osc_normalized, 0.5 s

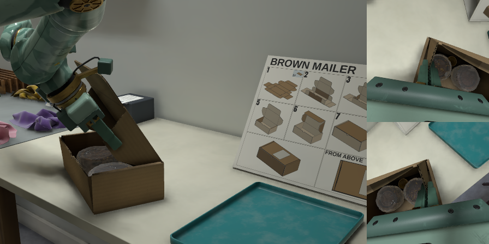R 483 -117 919, 60 -2 -80, -11 -99 -5, 3. L 489 121 920, 60 -1 -80, 5 -100 5, 3. Base. Camera 219 -890 1196, 46 84 -28, 88 -47 0

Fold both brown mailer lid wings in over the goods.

[-0.046, -0.007, -0.095, -0.034, -0.237, 0.035, 0.91, -0.043, 0.003, -0.099, 0.012, -0.237, -0.029, 0.91, 0.000, 0.000, 0.000]
